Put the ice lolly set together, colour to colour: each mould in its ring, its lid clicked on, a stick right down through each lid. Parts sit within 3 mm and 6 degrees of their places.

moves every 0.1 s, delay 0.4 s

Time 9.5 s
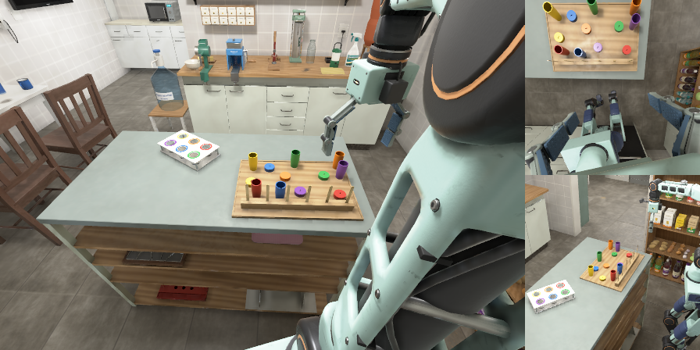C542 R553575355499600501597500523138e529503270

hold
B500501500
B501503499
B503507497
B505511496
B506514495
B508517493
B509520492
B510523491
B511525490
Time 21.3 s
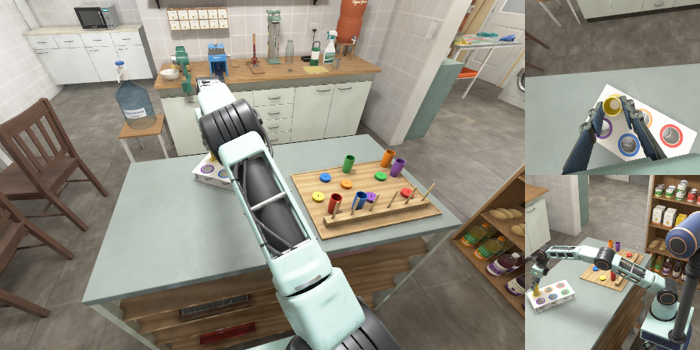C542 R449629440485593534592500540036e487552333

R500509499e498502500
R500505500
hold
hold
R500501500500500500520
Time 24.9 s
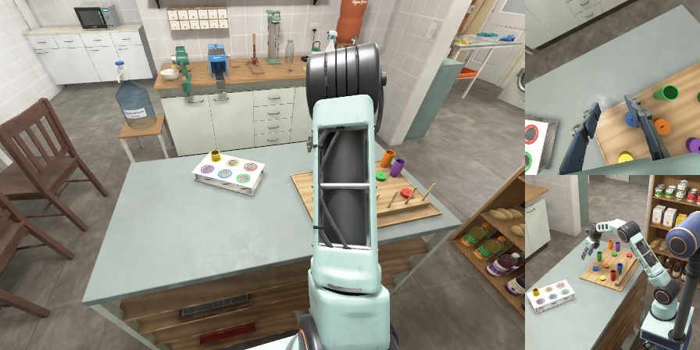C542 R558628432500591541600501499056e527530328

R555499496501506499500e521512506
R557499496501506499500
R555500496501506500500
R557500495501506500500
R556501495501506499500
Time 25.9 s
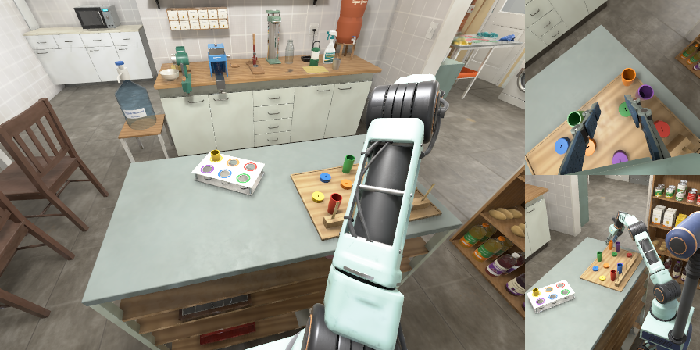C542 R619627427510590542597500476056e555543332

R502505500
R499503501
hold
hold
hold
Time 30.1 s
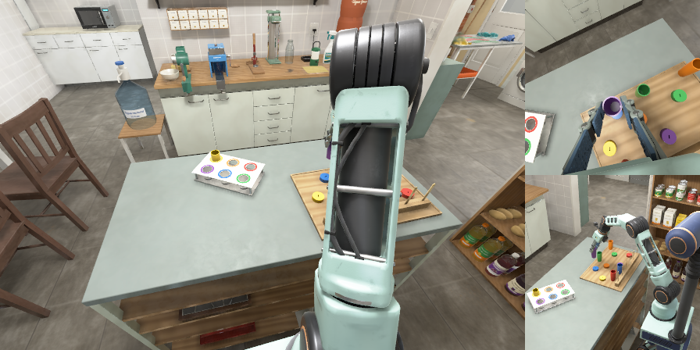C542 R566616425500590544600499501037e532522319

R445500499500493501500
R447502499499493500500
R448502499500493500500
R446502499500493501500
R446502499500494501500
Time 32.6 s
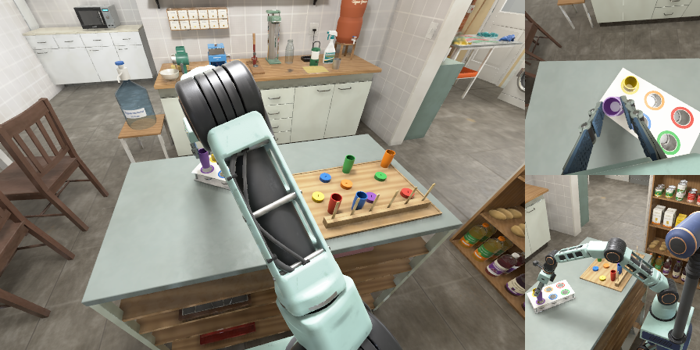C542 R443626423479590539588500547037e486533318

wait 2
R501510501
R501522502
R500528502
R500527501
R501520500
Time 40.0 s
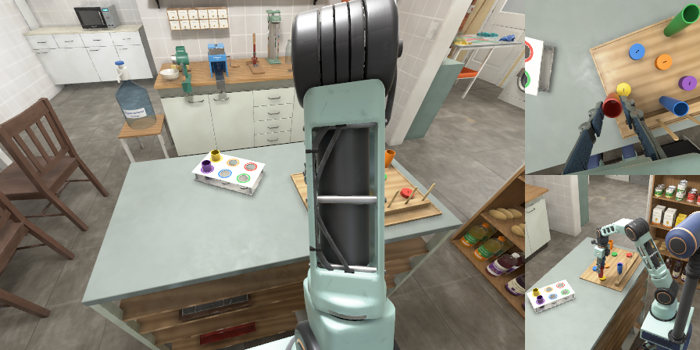C542 R541628392499600508599500515037e519517311

R456496529
R456496530501500500500
R455496530
R455498529
R456499529
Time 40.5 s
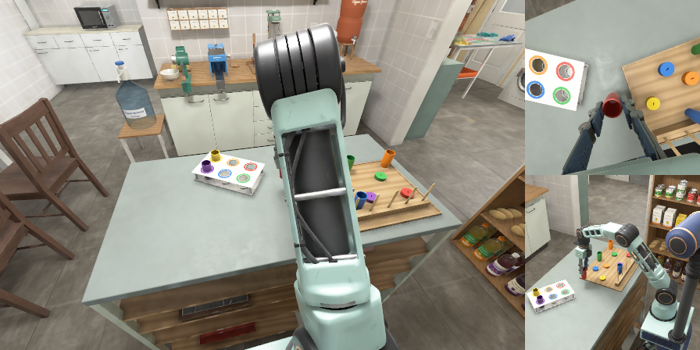C542 R519625406499600508599500514037e510524319

R463501526
R471503520
R483506511
R494508504
R500507501
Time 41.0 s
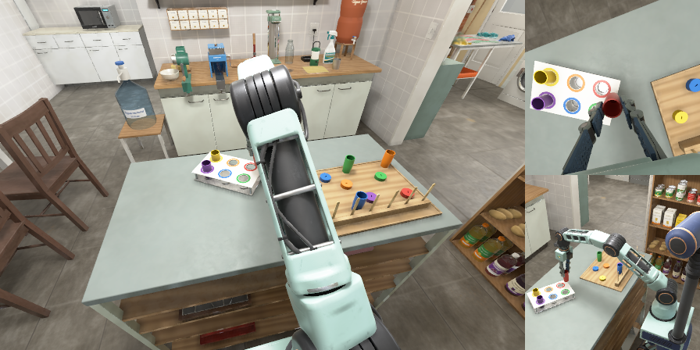C542 R493623423499600508599500514037e501538330

R501504500
R500502500
hold
hold
hold
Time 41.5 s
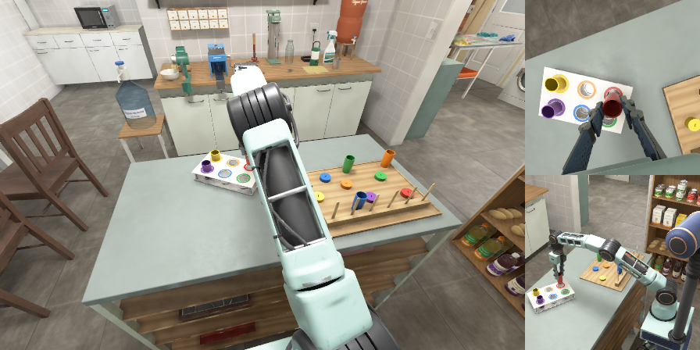C542 R487626428498600508599500514037e498546335

hold
R500512500
R500524501
R500529501
R501527500
R501521499
R500515500
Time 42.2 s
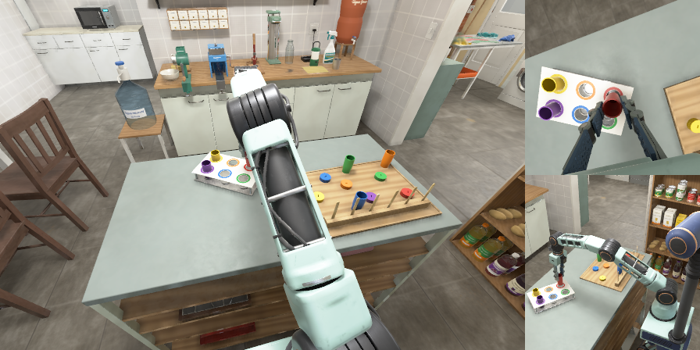C542 R487630428498600508599500514037e498546335

R499507500
hold
hold
R500501500500500500519
hold
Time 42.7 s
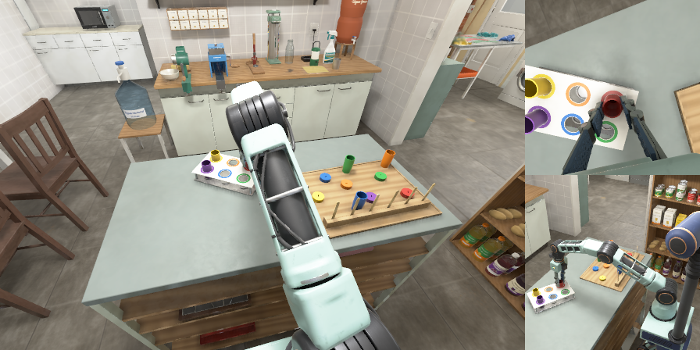C542 R487641428498600508599500514037e497550337

hold
hold
hold
hold
R500493500
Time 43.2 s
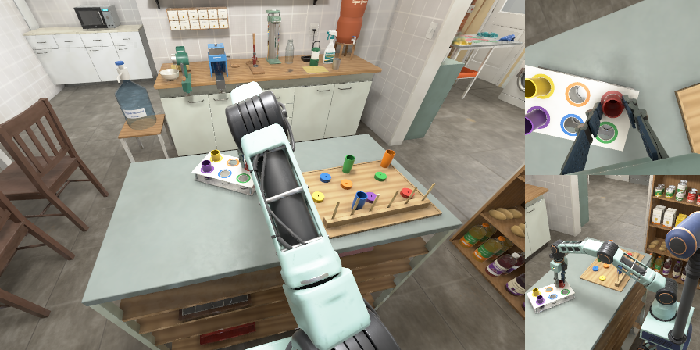C542 R487642428498600508599500514052e497550337

R500482500
R506477497
R515482492e503485493
R528488487499500500500
R538491481
R546493477498500500500
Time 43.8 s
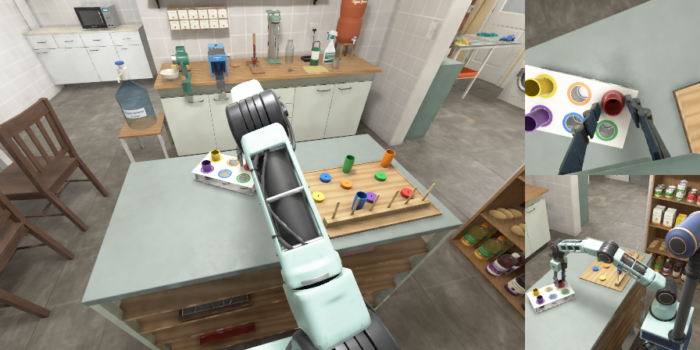C542 R487639428498600509599500514056e498549336

R548494476
R548496477498500499500
R548496476498500499500
R548496476498500499500
R547496476498500500500
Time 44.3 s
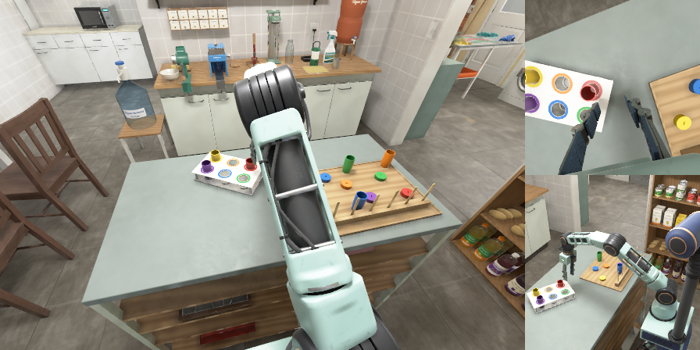C542 R503632420498600508599501514056e503537330

R548497476498500500500
R547497477498500499500
R547498477498500499500
R548498476498500499500e515494494
R547498476498500500500e515495495
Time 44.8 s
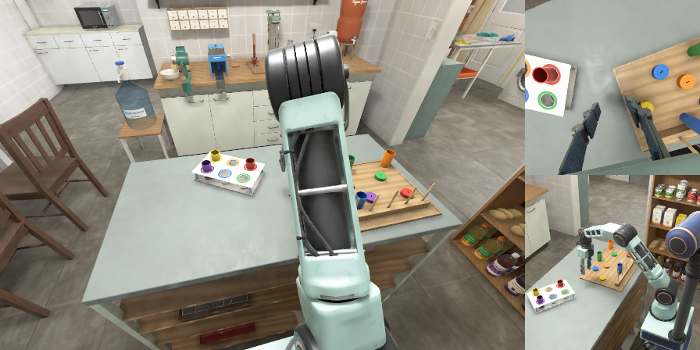C542 R529629407499600505599501514056e514526323

R546499477498500500500
R548499477
R549500476498500499500
R543501478
R537503482
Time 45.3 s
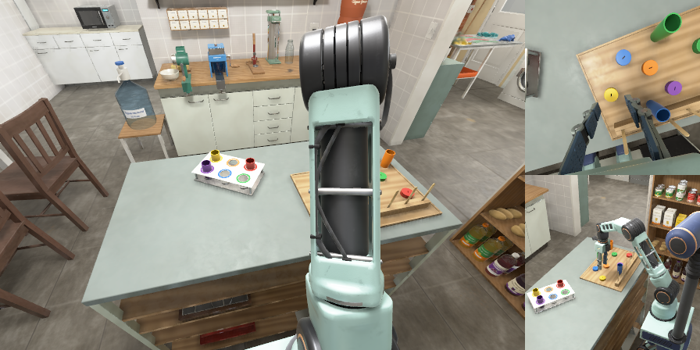C542 R556628394499600503599500515056e524522318

R525504488
R511506494
R501505500
R499503501
R500501500
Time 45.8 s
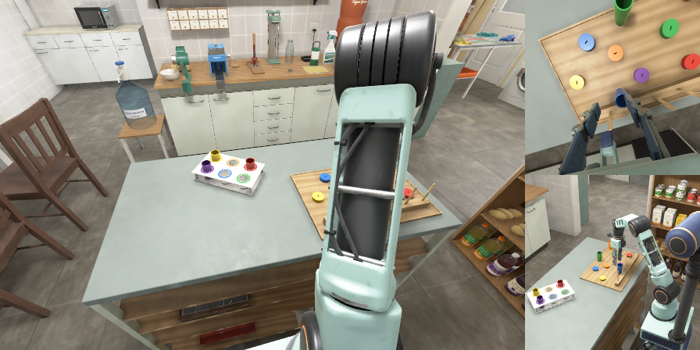C542 R580629382500600501599500515056e534521317

hold
hold
hold
R502512500
R504524501
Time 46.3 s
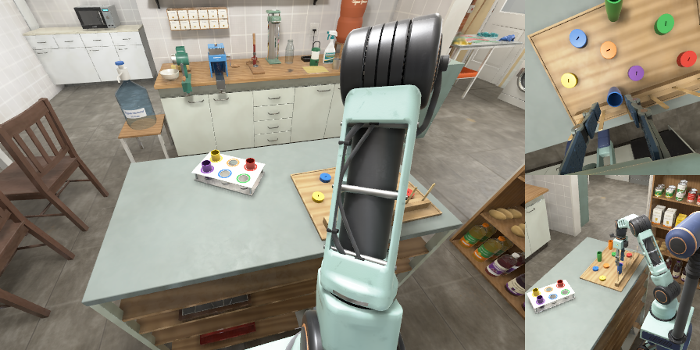C542 R583631380500600500599500515056e535521317

R504526501
R502519500
R500510499500500500500
hold
hold
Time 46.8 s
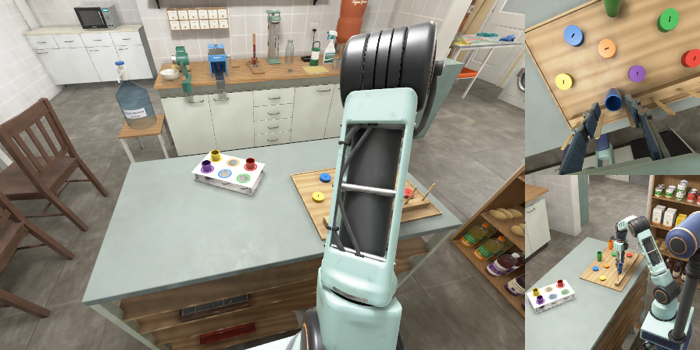C542 R584637381500600500599500515056e536523319

R500500500500500500472
hold
hold
hold
hold
hold
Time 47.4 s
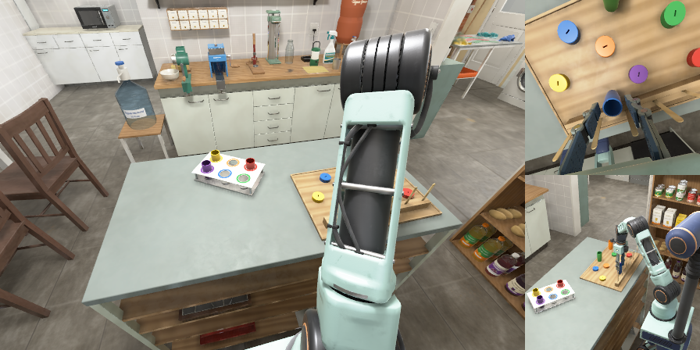C542 R584641380500600500599500515056e537525322

hold
hold
R496492501
R489485503
R474484508
R461487512
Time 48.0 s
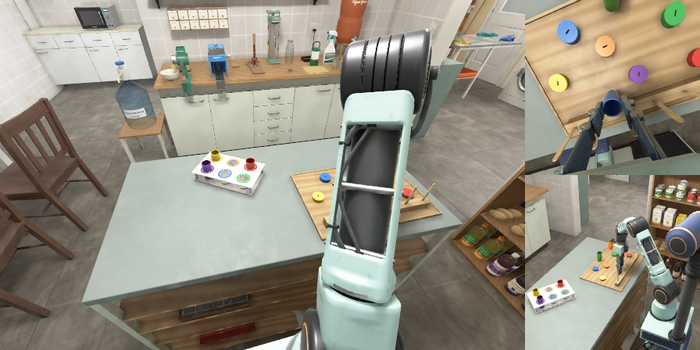C542 R584641380500600500599500515037e537525322

R452489515
R449491515e475497497
R449492515
R448492516
R449493516
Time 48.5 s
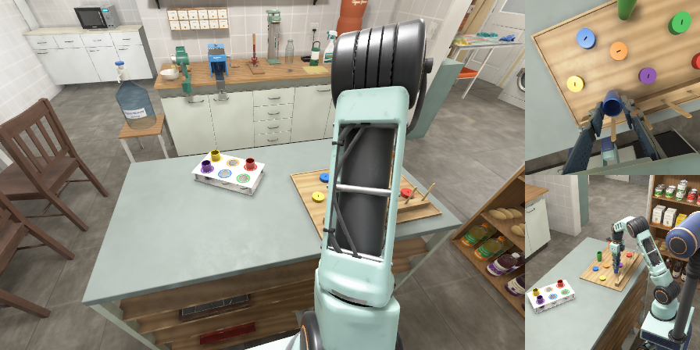C542 R574635384500600500599500515037e532522319

R448494516
R449494515
R448494515
R448495516
R448495516
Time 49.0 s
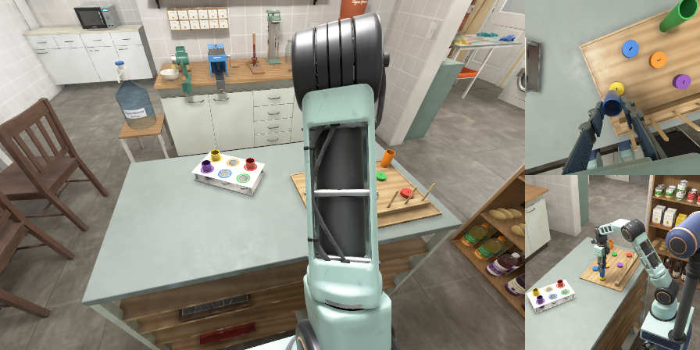C542 R545630392500600500599500515037e519521318

R449495516501500500500
R449495516
R449495516
R448495516e477517509
R448496516
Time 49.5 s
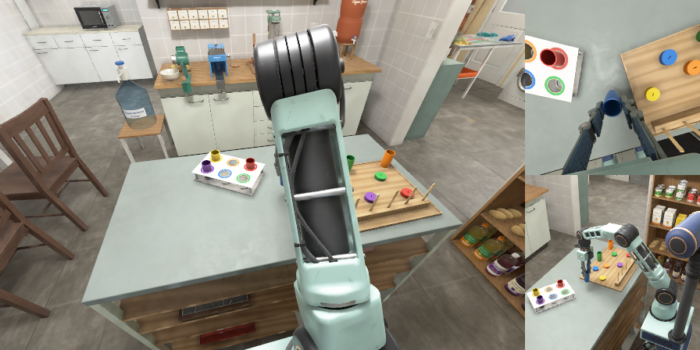C542 R517627401500600499599500514037e509525319

R448497516
R449497516
R449497516
R455499514
R464502511
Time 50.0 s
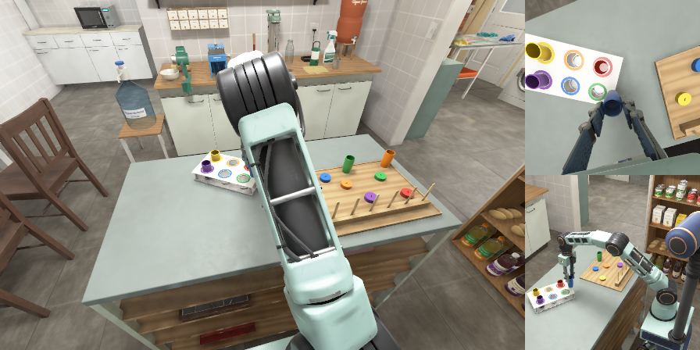C542 R488625409500600500599500515037e497533324

R480506506
R494508502
R500507500
R500504500
hold
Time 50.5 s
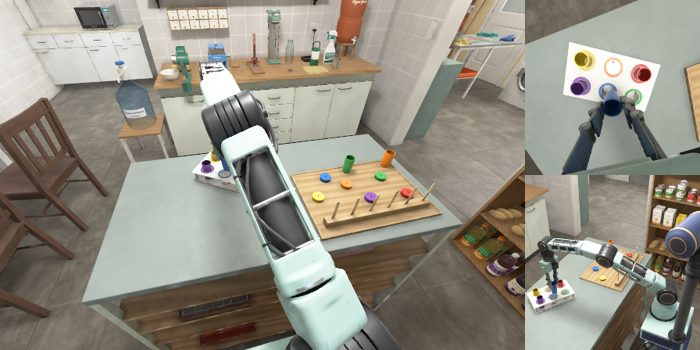C542 R463624417500600499599500515037e488550333

R500501500
hold
hold
hold
R501511500
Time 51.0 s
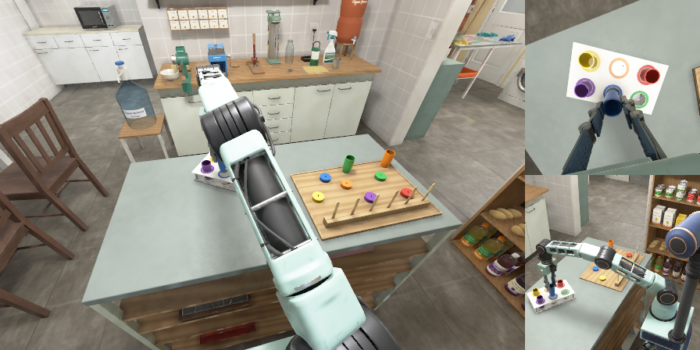C542 R461627417500600500599500515037e488551333

R501522500
R501528500
R500526500
R500521500
R500514500
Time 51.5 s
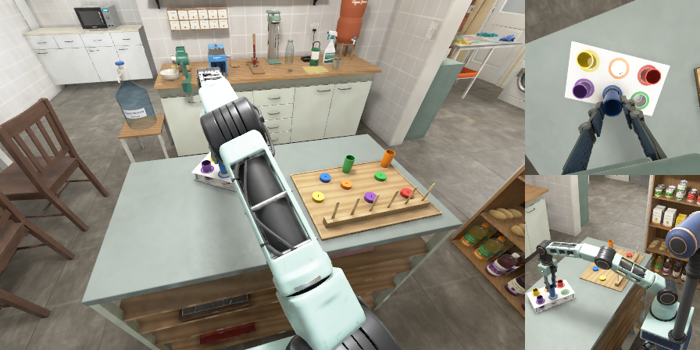C542 R462630417500600500599500515037e487551333

R500506499
hold
R500501500
hold
R500501500500500500519
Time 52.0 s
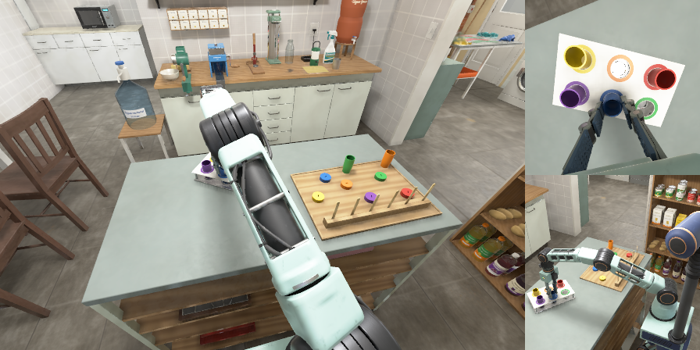C542 R462641417500600500599500515037e486554334

hold
hold
hold
R500497500
R500488501
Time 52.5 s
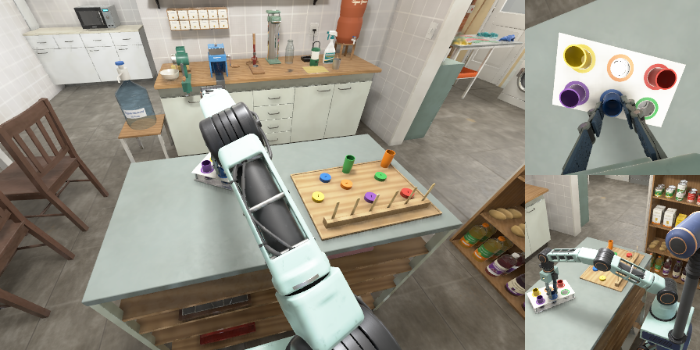C542 R462642417500600500599500515043e486554334

R502478501
R514479502501500500500
R528486503502500500500
R543491505502500500500
R552493506502500500500
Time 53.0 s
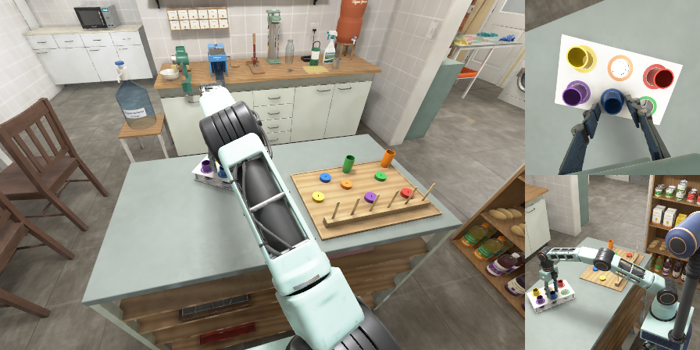C542 R462638417500600500599500515056e487553334

R556495506503500501500e520481496
R555495506503500501500
R556495506503500500500
R556496507503500500500
R555497507503500500500
